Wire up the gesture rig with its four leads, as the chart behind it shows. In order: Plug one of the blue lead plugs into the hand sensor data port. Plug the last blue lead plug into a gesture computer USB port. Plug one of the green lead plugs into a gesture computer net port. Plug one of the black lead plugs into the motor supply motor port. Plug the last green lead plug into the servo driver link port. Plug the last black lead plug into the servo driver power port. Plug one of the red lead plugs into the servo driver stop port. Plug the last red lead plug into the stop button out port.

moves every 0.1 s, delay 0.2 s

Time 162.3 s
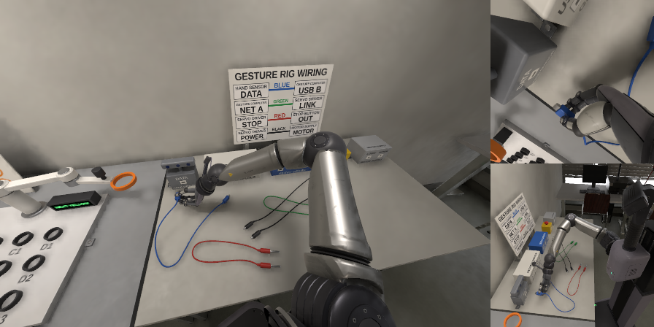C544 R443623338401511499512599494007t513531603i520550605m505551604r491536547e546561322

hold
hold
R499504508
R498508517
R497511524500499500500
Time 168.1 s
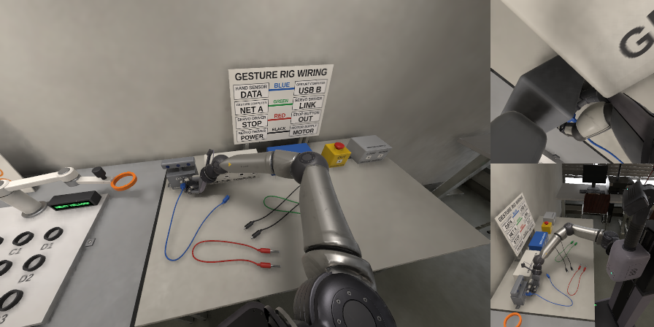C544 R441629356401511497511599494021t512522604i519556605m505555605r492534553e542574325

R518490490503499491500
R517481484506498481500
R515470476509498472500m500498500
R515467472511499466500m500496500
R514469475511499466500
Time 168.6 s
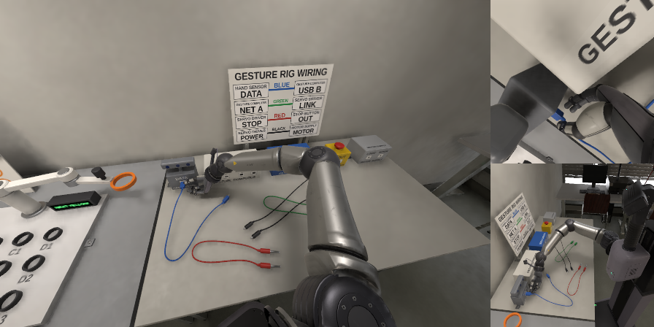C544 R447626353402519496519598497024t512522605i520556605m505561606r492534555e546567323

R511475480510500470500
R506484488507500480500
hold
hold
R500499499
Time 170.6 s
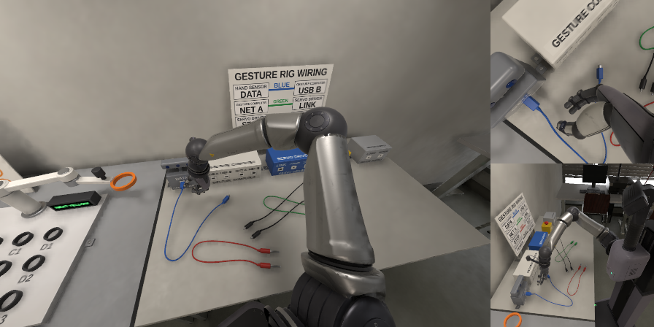C544 R455614343428569508570571506022t512522605i520557606m505557606r492534555e531538314

R529506497496525464500
R531510497493526464500
R531511497491525464500
R528513497489525466500
R525515497487523469500
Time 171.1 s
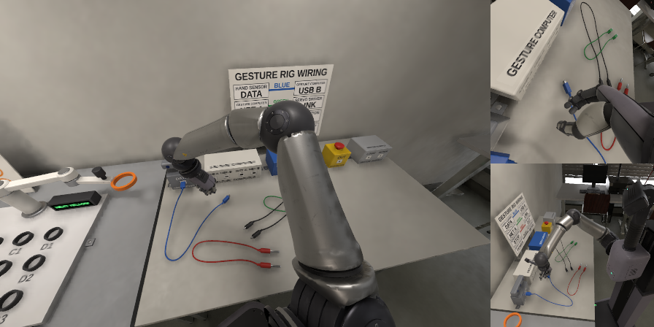C544 R466616343471593521592533477022t512522605i520557606m505557606r492534555e517537312

R518516498487520474500
R513515498489516479500
R507510498493511487500
hold
R501501499499502498500
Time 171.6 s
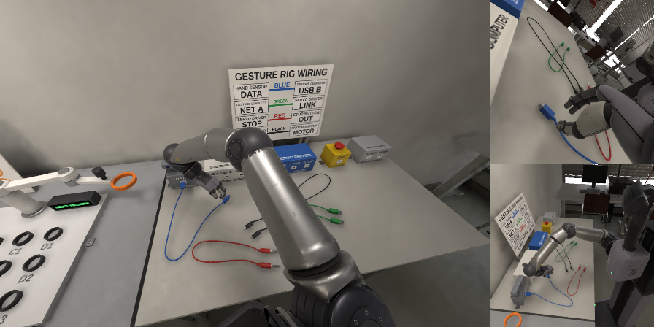C544 R477622341518598505584488447022t512522605i520557606m505557606r492534555e503552314

hold
R500499499
hold
hold
hold
R501499500
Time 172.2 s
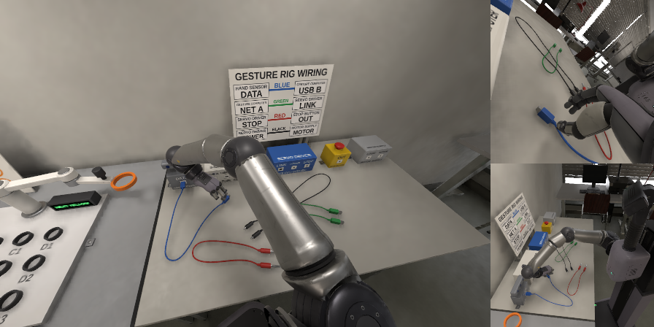C544 R478623341523597501580481443022t512522605i520557606m505557606r492534555e501555314

hold
hold
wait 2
R504509503
R508520507500501500500
R510526508
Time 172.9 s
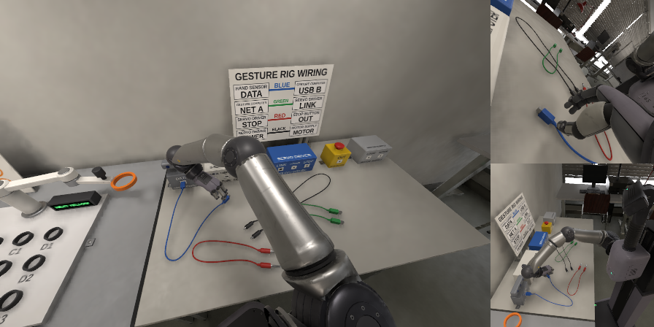C544 R478623341523597501580481443022t512522605i520557606m505557606r492534555e501555314

R509525505
R506518501
R503512499t501502500i500498500m500498500
R501506498t501507499i499495499m500496499
R500504499t500503500i500496500
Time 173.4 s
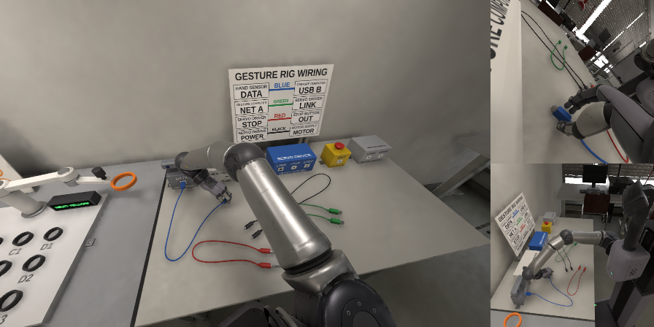C544 R481633344523597500580481443022t512522605i520557606m505557606r492534555e502561316

Rt501508498i500495499m500496499
Rt500499500i501500500m500499500
Ri500501500
Ri500501500m500497500
Rm500496500
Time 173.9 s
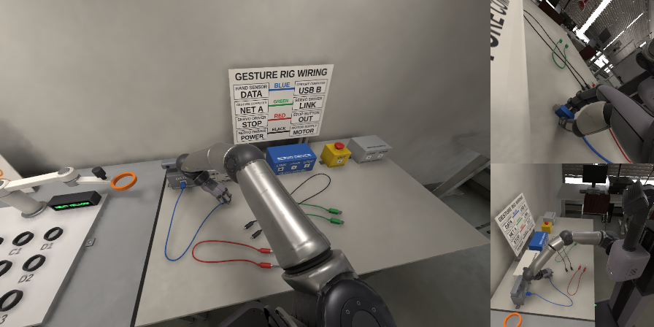C544 R482634344523597501580481443012t513528604i520553605m505552605r492534555e501562316

Rm500496500
Rm500495500
Rt500506498i499497499m500498498
Rt501514496i499493498m500495497r500500498
Rt502521492i499490497m500493496
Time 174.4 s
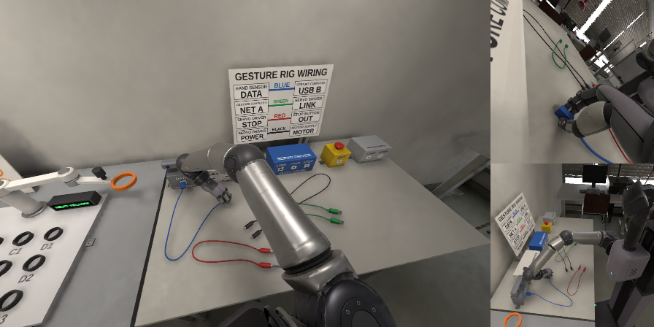C544 R482634344523597501580481443011t513526604i520553605m505548606r492534555e501562316

R500496499t501518493i499492497m499492496r500500498
R500491498i499492497m499491496r500500498
R500483499r500500498
R500477499r500500498
R500471500i498492497r500500498
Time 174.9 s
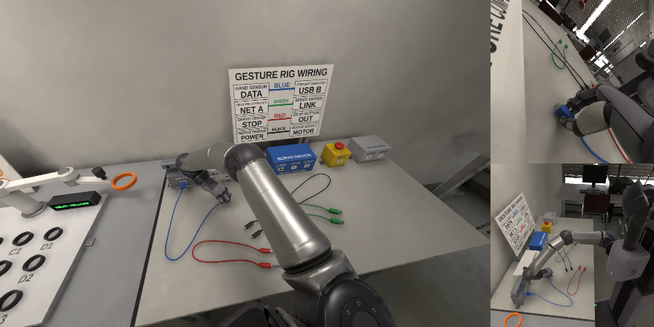C544 R482632344523597501580481443007t513530603i520550604m505549605r492534552e502560316

R500470500
R499477500r500500498
hold
hold
Rr500501498
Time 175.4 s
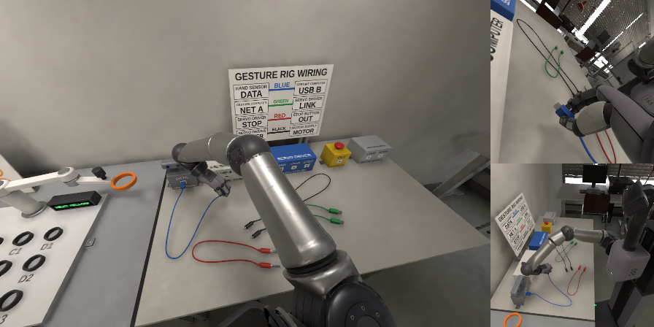C544 R481623344523597501580481443007t513530603i519550604m505549605r492534549e503555316

hold
hold
R502497498506496507500e511479497
R504495497511491515500r500501500
R507493497516486525500
R509494496518483530500
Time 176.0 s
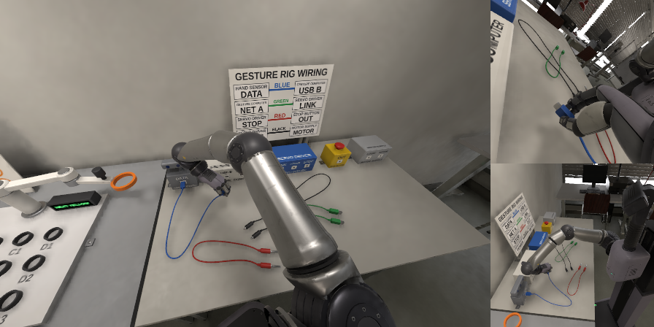C544 R482622344520598504582486444007t513530603i519550604m505549605r492535547e504554315

R510495497518481534500
R509497497517480536500
R509498497514480537500
R509500498512480537500
R509502499510480538500
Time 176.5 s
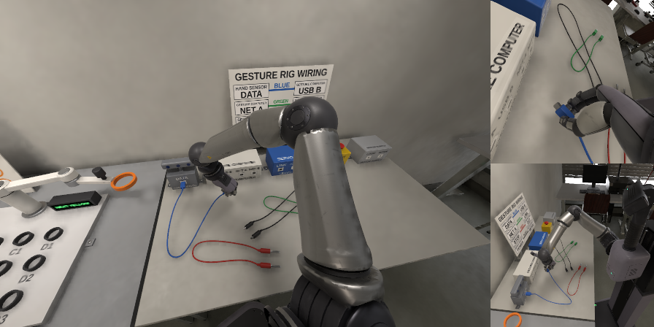C544 R485621345466589529586542472007t513530603i519550604m505549605r492536547e534534311

R508504501508479538500
R507504502506479538500
R505505504505479538500
R504506506502480537500
R503507507500481535500
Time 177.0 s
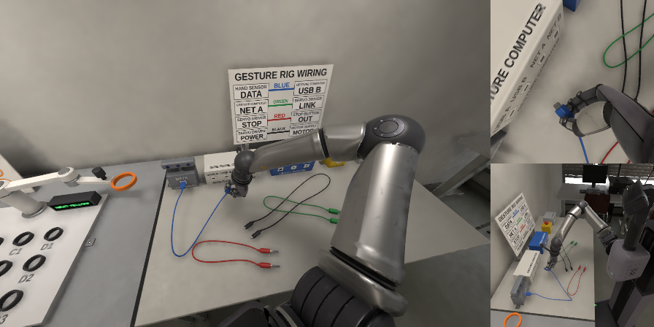C544 R487622345421558522559581499007t513530603i519550604m505549605r492536547e562541308

R503507509499483531500
R502507510499487525500
R502504508500492516500
hold
R500500501501498503500
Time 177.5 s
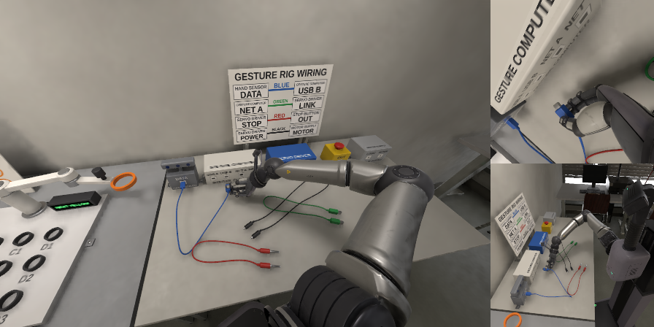C544 R487624348401515499515599508007t513530603i519550604m505549605r492536547e582568304

hold
hold
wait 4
R498500499
hold
Rt500516494m499490495
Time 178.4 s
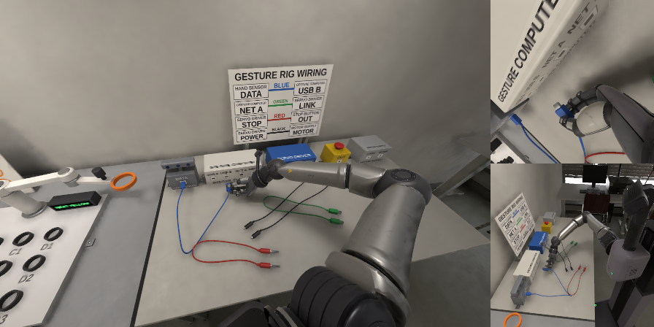C544 R488624349401512497512599509007t513530603i519550604m505549605r492536547e582569304

hold
hold
R499504507
R498508515499499501500
R496511521
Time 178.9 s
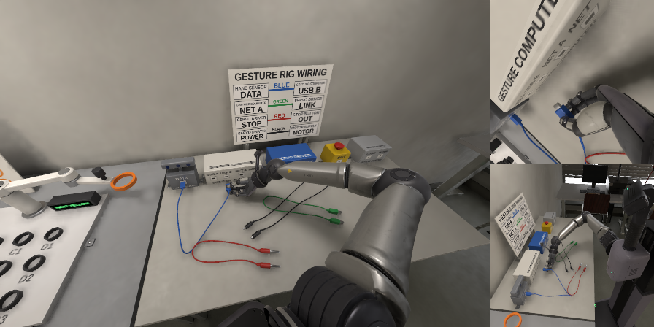C544 R487624349401512497512599509007t513530604i519550604m504548605r492536547e582569304

R495511522499498501500
R495509520
R496506517
R497503514
R497500510
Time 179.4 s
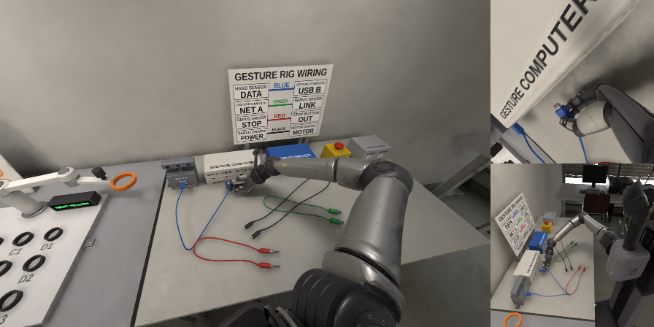C544 R486629357401511495510599508007t512530604i519550604m504548605r492536547e575568310

R498500507
R498499505
R498500504
R497500502e499504501
R498499500
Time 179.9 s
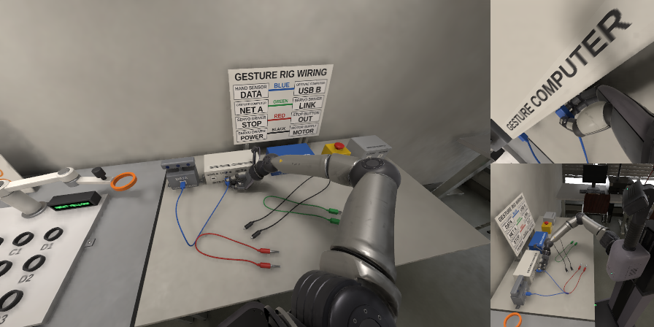C544 R485629361401511495510599508007t512530604i519550604m504548605r492536547e573568312

R500498500
R502498501
R502498501500500501500
R501499502500500503500
R499500502499500504500
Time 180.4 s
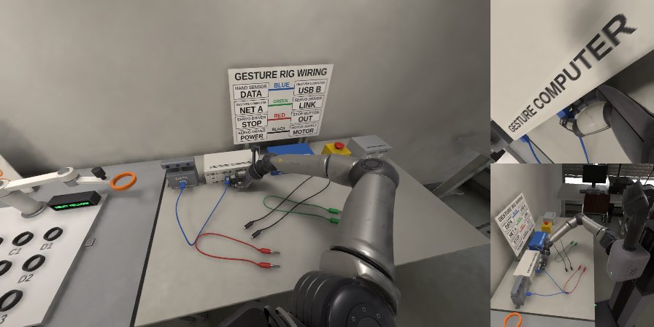C544 R485629362401511495510599508007t512530604i519550604m504548605r492536547e573569312

R498499503500500500500
R498499503501500496500
R498498503502500494500
hold
hold
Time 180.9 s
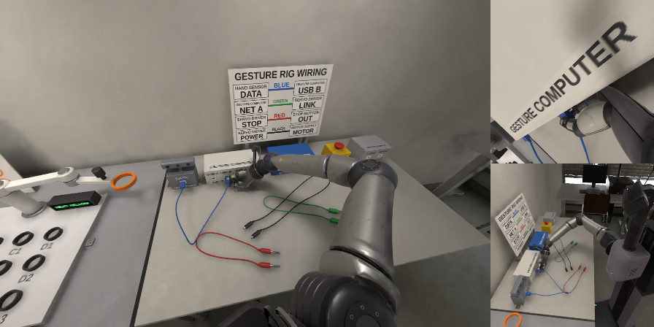C544 R485629363401510494509599508007t511530604i519550604m504548604r492536547e572569313

R499499502500501500500
hold
hold
R498499504500502504500t503521491i499490497m501489495
R497499505499503506500t503522490i499490496
R497497507500503502500m500488494e501506500
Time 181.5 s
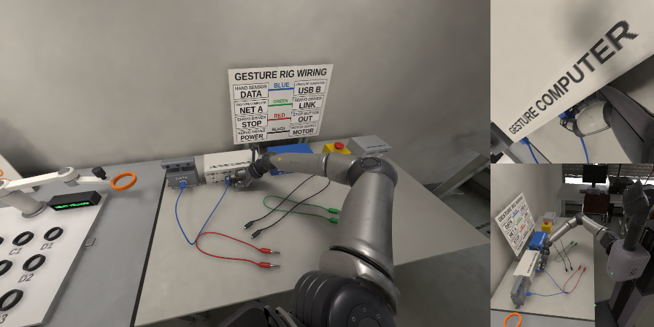C544 R485629363401513495512599508007t511530604i519550604m504548604r492536547e572569313

R497495508501502497500
R498496508501502498500
R499498509501502502500
R499498509
R498497508501502501500
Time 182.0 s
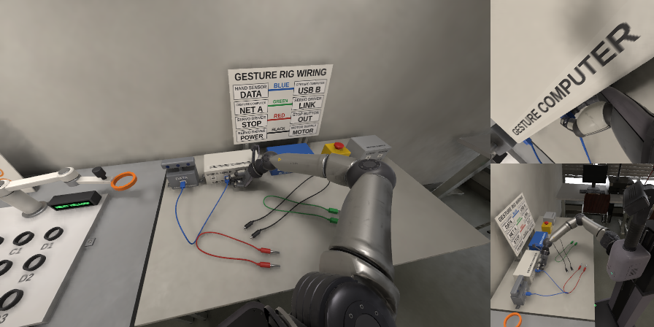C544 R484629364401512497512599507006t511531603i519550604m505549605r492536547e572570313

hold
R498497506501501499500t505521491i499489496
R499498503501500500500
R500498500501498500500
R500498497
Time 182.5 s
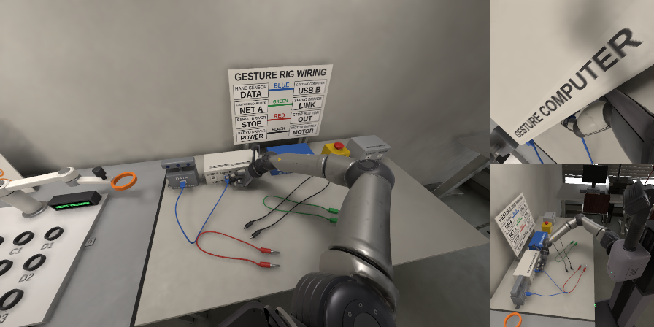C544 R484629365401511498510599507006t510531603i519550604m505549605r492536547e571570314

R501498496501498500500
R501498496
hold
R500499497500499500500
hold
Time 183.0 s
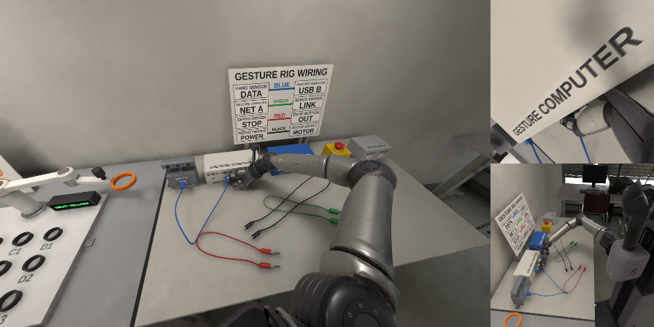C544 R485629363401511496510599508006t512531603i519550605m505549605r492536547e573570312

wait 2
R500499499t504530483i498483492m499482489
R500499500t503525488i499486494m499485492
Rt501509497i499495499m500495498
Rt500499500i499501500m501501500
Rt500498500i499502500m500503500
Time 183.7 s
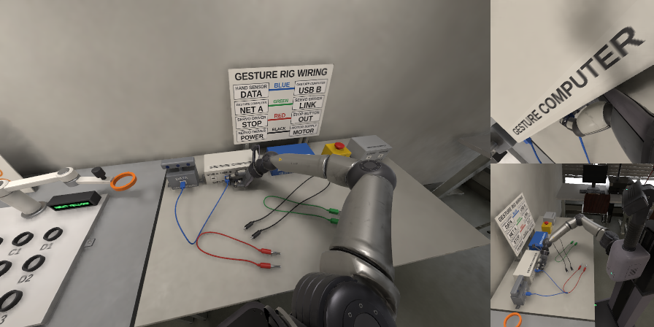C544 R485629363401511495510599508006t513531603i520550604m505548605r492536547e572571312

Rt500497500i500503500m500503500
Rt500496500i500504500m500504500
Rt500495500i500505500m500505500r500499504
Rt500496501i500503500
R500499499t500497501i501500500r500499505
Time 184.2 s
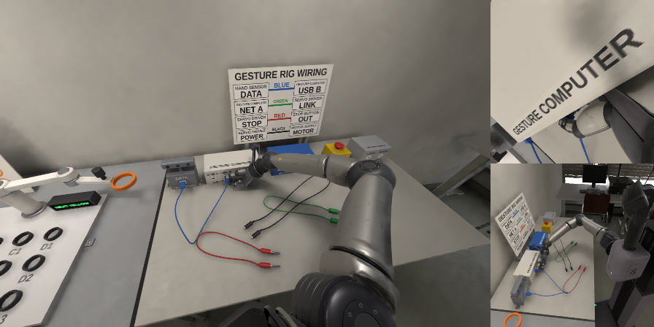C544 R485629364401510495510599508014t513527604i519554605m505553605r492536547e572571312

R503498499r500499504
R506497499m500502500r500499504
R511497498m500502500
R514495496500500499500
R516488491501500491500i500501500
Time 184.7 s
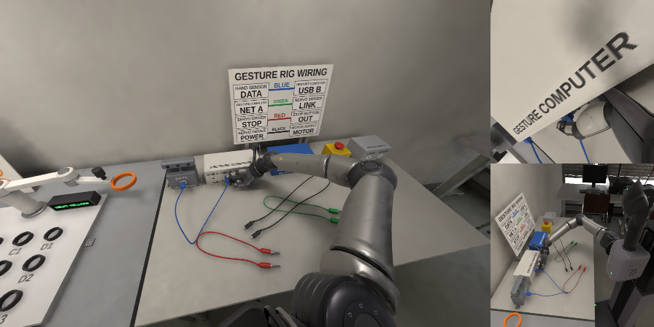C544 R486628364401511495510599508021t512522605i520556605m505556605r492534554e573571312

R517479485502501481500
R517470477503502471500m500499500
R516467473503503465500
R513470475503504466500
R509476480503504470500
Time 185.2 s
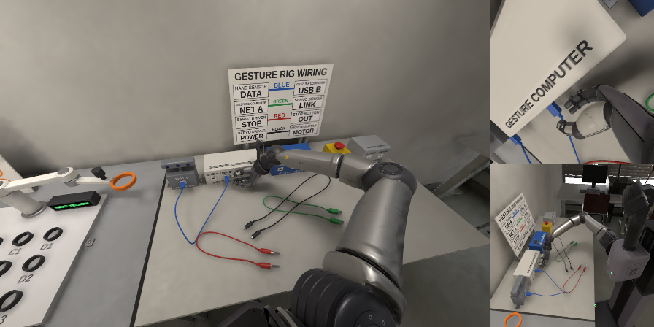C544 R492623359404527496527596509022t512522605i520557605m505557605r492534555e578567307

R505485487502502480500
hold
R501497497501500496500
R500499499
hold
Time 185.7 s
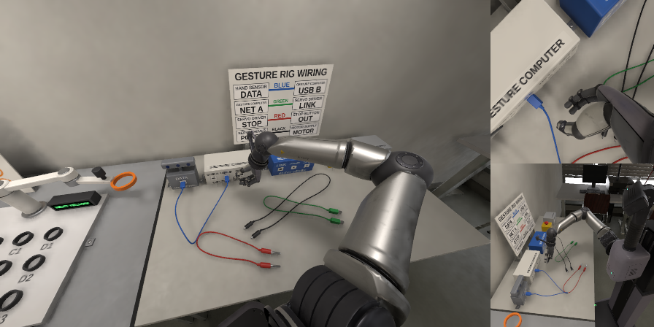C544 R497615352420560501560579510022t512522605i520557605m505556605r492534555e577559306

hold
B500497498
B499489491
B498476481
B496463471
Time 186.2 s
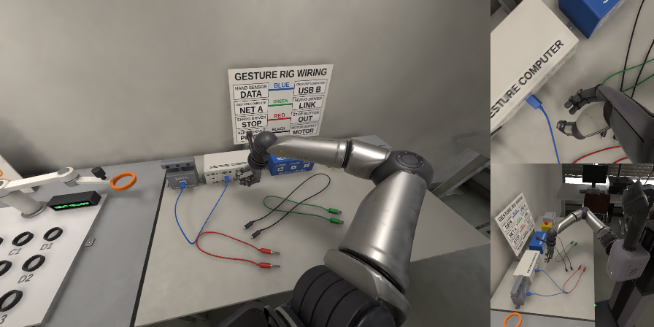C544 R497615352421561501561579511022t512522605i520557605m505556605r492534555e579558307

B495452463
B494444457
B494439452
B493436449
B492436449
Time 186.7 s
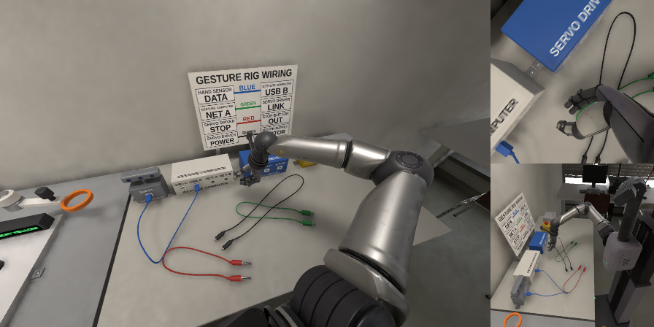C544 R497615352421561501561579511022t512522605i520557605m505556605r492534555e578559306

B492438451
B494443455
B495450461
B496460469
B497472478
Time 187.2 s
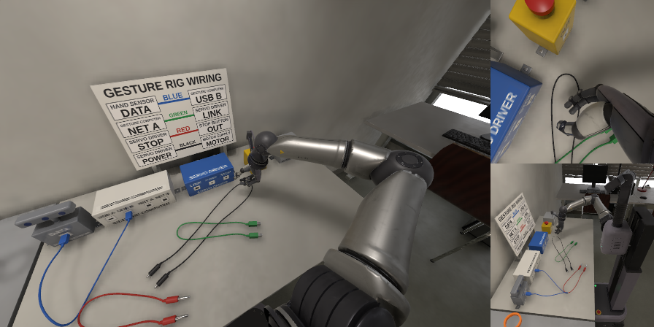C544 R497615352420561501560579511022t512522605i520557605m505556605r492534555e576559306

B499485487
hold
hold
hold
hold
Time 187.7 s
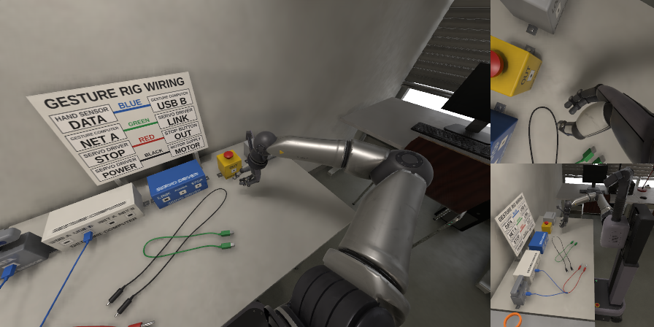C544 R496615351421561501560579511022t512522605i520557605m505556605r492534555e576558306

hold
R497493493501509496500t500498500i500501500m500502500
R493487485501519491500
R490485473500528487500
R488488464499534484500
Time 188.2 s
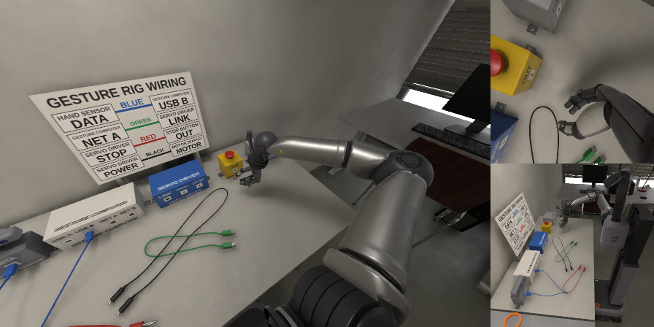C544 R497614351421561503561578510022t512522605i520557605m505557605r492534555e577558306

R487494458497536482500
R486499456496537481500
R484504454493537481500
R483507454491537481500
R483509454487536481500
